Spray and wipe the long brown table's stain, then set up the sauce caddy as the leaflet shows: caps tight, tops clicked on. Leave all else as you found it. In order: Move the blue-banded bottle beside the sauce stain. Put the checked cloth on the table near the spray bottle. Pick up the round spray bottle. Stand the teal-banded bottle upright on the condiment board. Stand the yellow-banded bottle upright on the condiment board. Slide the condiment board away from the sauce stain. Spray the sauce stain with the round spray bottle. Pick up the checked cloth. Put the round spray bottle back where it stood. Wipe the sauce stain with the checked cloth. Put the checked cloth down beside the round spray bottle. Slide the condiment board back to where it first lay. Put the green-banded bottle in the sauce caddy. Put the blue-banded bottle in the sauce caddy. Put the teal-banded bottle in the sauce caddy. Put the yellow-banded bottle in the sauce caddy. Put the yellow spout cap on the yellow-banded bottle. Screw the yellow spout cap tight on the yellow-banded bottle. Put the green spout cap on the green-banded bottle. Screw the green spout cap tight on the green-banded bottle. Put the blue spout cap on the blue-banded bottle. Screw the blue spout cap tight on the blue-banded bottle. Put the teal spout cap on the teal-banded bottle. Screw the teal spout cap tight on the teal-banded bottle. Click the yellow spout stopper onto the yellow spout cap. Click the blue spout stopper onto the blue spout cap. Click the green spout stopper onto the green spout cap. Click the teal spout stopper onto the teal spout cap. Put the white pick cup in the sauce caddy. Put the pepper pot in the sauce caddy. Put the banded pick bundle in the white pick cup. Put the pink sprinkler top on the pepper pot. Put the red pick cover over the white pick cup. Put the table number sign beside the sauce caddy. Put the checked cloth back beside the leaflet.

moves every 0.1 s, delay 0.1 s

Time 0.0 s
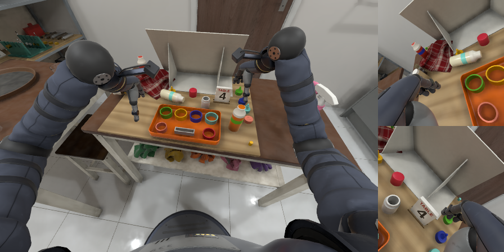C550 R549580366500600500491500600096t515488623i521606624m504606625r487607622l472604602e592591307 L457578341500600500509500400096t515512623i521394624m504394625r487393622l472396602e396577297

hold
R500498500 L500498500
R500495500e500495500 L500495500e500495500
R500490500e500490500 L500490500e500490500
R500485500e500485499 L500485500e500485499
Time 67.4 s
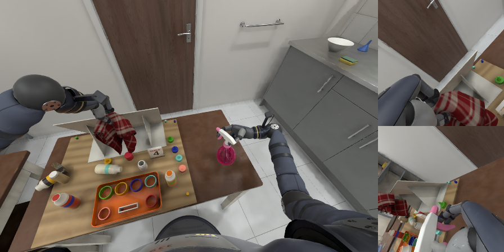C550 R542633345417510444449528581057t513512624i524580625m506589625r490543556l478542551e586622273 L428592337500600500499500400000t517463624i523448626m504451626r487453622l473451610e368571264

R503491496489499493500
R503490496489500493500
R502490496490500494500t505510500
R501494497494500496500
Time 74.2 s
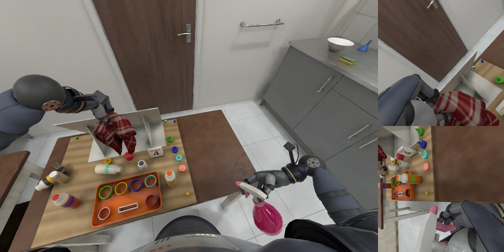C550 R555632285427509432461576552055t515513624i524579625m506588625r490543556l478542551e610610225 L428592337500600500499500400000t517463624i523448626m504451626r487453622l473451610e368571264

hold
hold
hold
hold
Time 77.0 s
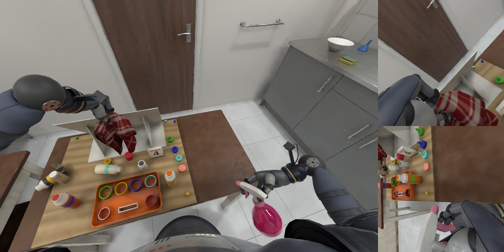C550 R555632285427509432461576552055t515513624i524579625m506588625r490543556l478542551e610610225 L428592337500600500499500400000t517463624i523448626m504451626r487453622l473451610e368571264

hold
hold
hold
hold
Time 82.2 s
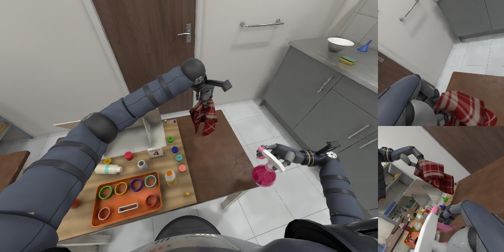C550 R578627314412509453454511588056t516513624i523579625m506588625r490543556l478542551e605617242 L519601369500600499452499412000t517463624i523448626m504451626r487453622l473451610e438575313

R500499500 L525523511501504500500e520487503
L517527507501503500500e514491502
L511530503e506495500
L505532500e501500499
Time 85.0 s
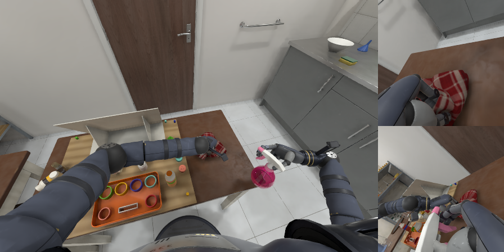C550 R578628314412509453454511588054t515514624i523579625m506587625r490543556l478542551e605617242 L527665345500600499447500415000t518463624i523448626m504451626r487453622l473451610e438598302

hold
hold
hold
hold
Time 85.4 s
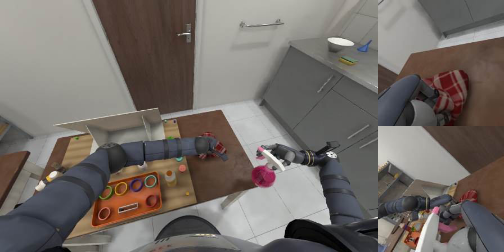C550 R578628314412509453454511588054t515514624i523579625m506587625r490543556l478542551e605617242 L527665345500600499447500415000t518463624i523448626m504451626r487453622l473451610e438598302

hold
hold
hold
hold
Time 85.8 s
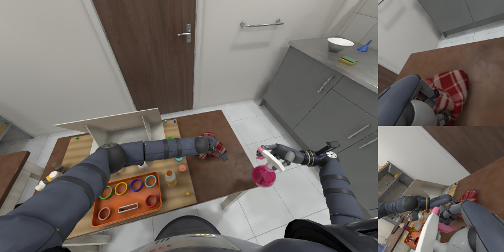C550 R578628314412509453454511588054t515514624i523579625m506587625r490543556l478542551e605617242 L527665345500600499447500415000t518463624i523448626m504451626r487453622l473451610e438598302

hold
hold
hold
hold
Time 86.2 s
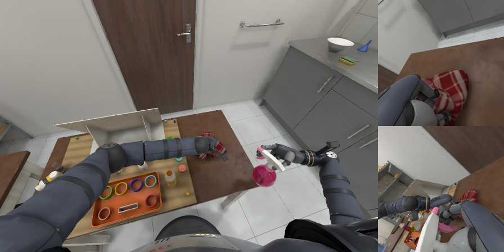C550 R578628314412509453454511588054t515514624i523579625m506587625r490543556l478542551e605617242 L527665345500600499447500415000t518463624i523448626m504451626r487453622l473451610e438598302

hold
hold
hold
hold
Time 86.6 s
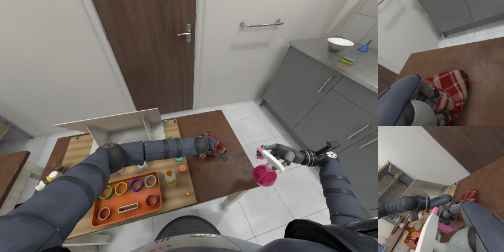C550 R578628314412509453454511588054t515514624i523579625m506587625r490543556l478542551e605617242 L527665345500600499447500415000t518463624i523448626m504451626r487453622l473451610e438598302

hold
hold
hold
hold
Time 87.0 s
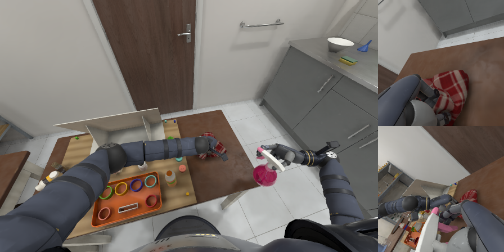C550 R578628314412509453454511588054t515514624i523579625m506587625r490543556l478542551e605617242 L527665345500600499447500415000t518463624i523448626m504451626r487453622l473451610e438598302

hold
hold
hold
hold
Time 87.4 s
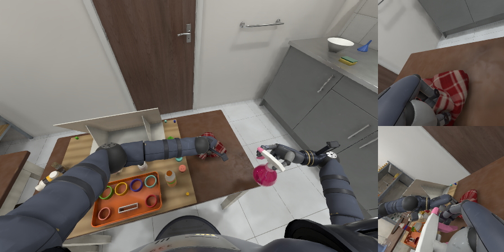C550 R578628314412509453454511588054t515514624i523579625m506587625r490543556l478542551e605617242 L527665345500600499447500415000t518463624i523448626m504451626r487453622l473451610e438598302

hold
hold
hold
hold
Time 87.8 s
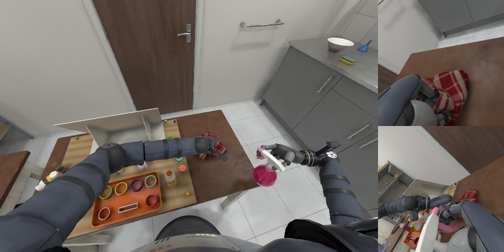C550 R578628314412509453454511588054t515514624i523579625m506587625r490543556l478542551e605617242 L527665345500600499447500415000t518463624i523448626m504451626r487453622l473451610e438598302

hold
hold
hold
hold
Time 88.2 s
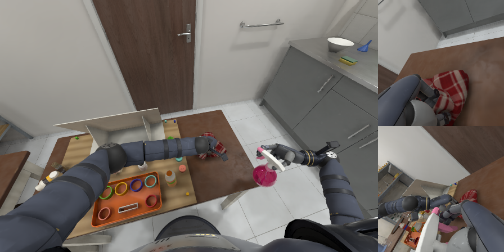C550 R578628314412509453454511588054t515514624i523579625m506587625r490543556l478542551e605617242 L527665345500600499447500415000t518463624i523448626m504451626r487453622l473451610e438598302

hold
hold
hold
hold
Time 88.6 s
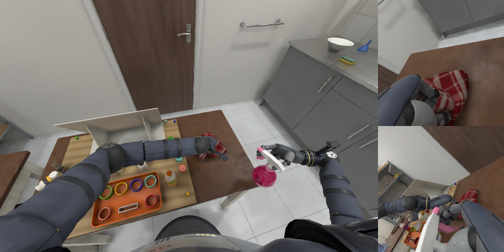C550 R578628314412509453454511588054t515514624i523579625m506587625r490543556l478542551e605617242 L527665345500600499447500415000t518463624i523448626m504451626r487453622l473451610e438598302

hold
hold
hold
hold
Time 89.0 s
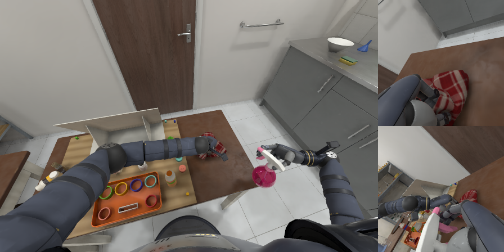C550 R578628314412509453454511588054t515514624i523579625m506587625r490543556l478542551e605617242 L527665345500600499447500415000t518463624i523448626m504451626r487453622l473451610e438598302

hold
hold
hold
hold
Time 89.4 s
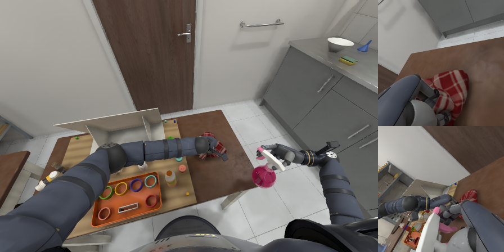C550 R578628314412509453454511588054t515514624i523579625m506587625r490543556l478542551e605617242 L527665345500600499447500415000t518463624i523448626m504451626r487453622l473451610e438598302

hold
hold
hold
hold
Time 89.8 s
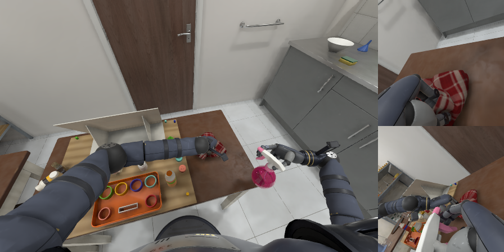C550 R578628314412509453454511588054t515514624i523579625m506587625r490543556l478542551e605617242 L527665345500600499447500415000t518463624i523448626m504451626r487453622l473451610e438598302

hold
hold
hold
hold
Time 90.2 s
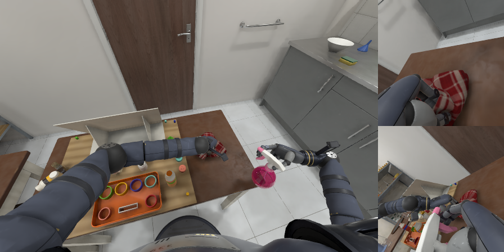C550 R578628314412509453454511588053t515514624i523579625m506587625r490543556l478542551e605617242 L527665345500600499447500415000t518463624i523448626m504451626r487453622l473451610e438598302

hold
hold
hold
hold
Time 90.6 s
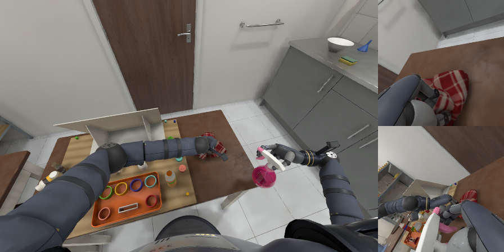C550 R578628314412509453454511588053t515514624i523579625m506587625r490543556l478542551e605617242 L527665345500600499447500415000t518463624i523448626m504451626r487453622l473451610e438598302

hold
hold
hold
hold
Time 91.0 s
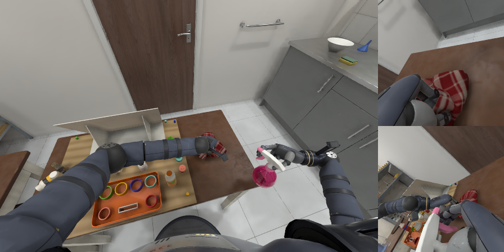C550 R578628314412509453454511588053t515514624i523579625m506587625r490543556l478542551e605617242 L527665345500600499447500415000t518463624i523448626m504451626r487453622l473451610e438598302

hold
hold
hold
hold
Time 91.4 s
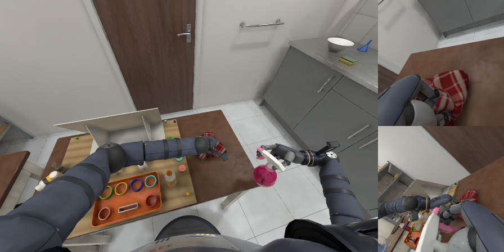C550 R578628314412509453454511588053t515514624i523579625m506587625r490543556l478542551e605617242 L527665345500600499447500415000t518463624i523448626m504451626r487453622l473451610e438598302

hold
hold
hold
hold
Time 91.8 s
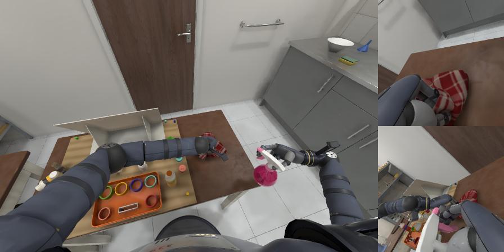C550 R578628314412509453454511588053t515514624i523579625m506587625r490543556l478542551e605617242 L527665345500600499447500415000t518463624i523448626m504451626r487453622l473451610e438598302

Rt503508499i500494499m499498500
Lt500483493i497509496m500503497r500495501l498496501
Lt498503499i499490501m499486501r498479503l496483503
Lt497525501i500469501m500469501r498464502l499469501
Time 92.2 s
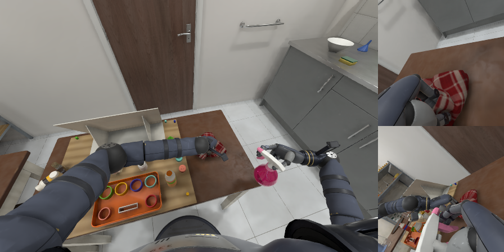C550 R578628314412509453454511588053t515515624i523579625m506587625r490543556l478542551e605617242 L527665345500600499447500415000t517463624i523448626m504451626r487452622l472450610e438598302

Lt498532501i499472500m500465501r499468499l502467499
Lm501478498r502481497l503478497
Li499489498m500490498r502492497l502489498
hold
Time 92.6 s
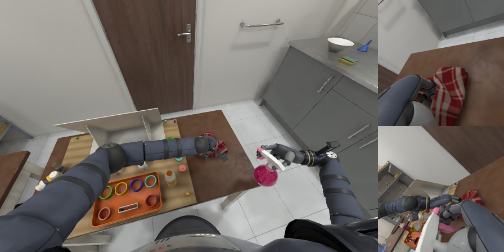C550 R578628314412509453454511588053t516515624i524579625m505587625r490543556l478542551e605617242 L527665345500600499447500415057t515490625i521420626m504416627r486416623l472415610e438598302

Lt500501500m500498500
Li500499500
hold
hold
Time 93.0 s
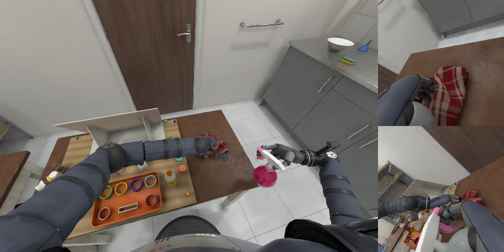C550 R578628314412509453454511588053t516515624i524579625m505587625r490543556l478542551e605617242 L527665345500600499447500415065t515494625i521413625m504413625r487413621l473412610e438598302

hold
L500489500
Rt501508500i500494500 L500472499
L500460500
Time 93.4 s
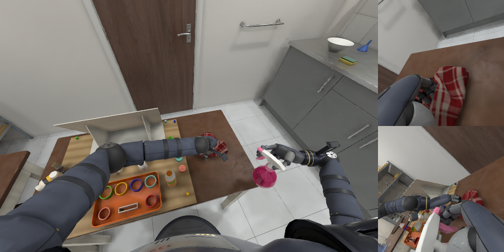C550 R578628314412509453454511588053t516515624i524579625m505587625r490543556l478542551e605617242 L527664345500600499447500415065t515494625i521413625m504413625r487413621l473412610e438598302

L499457500e493480512
L500457499e494478512
L500457499
L500468500
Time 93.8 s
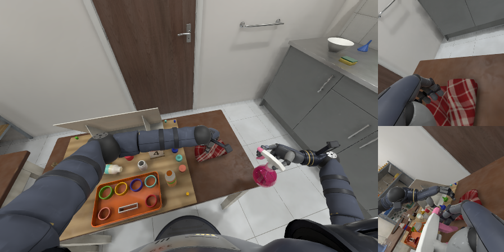C550 R578627314412509453454511588053t515515624i524579625m505587625r490543556l478542551e605617242 L527646345500600500447500415065t515494625i521413625m504413625r487413621l473412610e435590307

L499486500
hold
L500500500
hold
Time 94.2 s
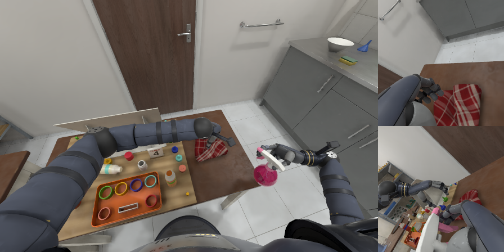C550 R578628315412509453454511588053t515515624i524579625m505587625r490543556l478542551e605617242 L527638345500600500447500416065t515494625i521413625m504413625r487413621l473412610e434586309

hold
hold
hold
hold
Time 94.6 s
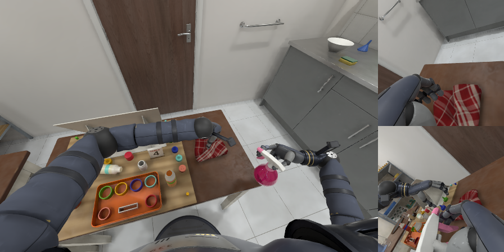C550 R578628314412509453454511588053t515515624i524579625m505587625r490543556l478542551e605617242 L527638345500600499447500415065t515494625i521413625m504413625r487413621l473412610e434586309

hold
hold
hold
hold
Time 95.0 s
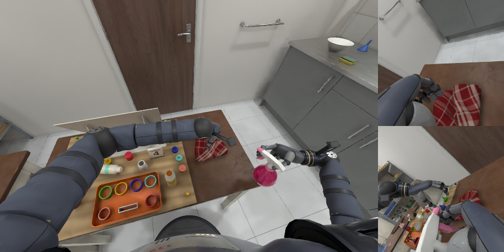C550 R578628314412509453454511588053t515515624i524579625m505587625r490543556l478542551e605617242 L527638345500600499447500415065t515494625i521413625m504413625r487413621l473412610e434586309

hold
hold
hold
hold
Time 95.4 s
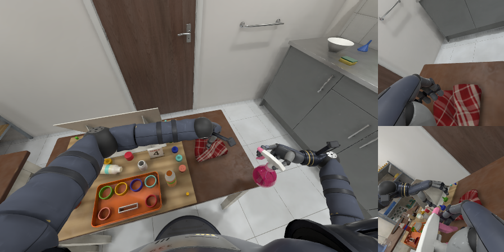C550 R578628314412509453454511588053t515515624i524579625m505587625r490543556l478542551e605617242 L527638345500600499447500415065t515494625i521413625m504413625r487413621l473412610e434586309

hold
hold
hold
hold
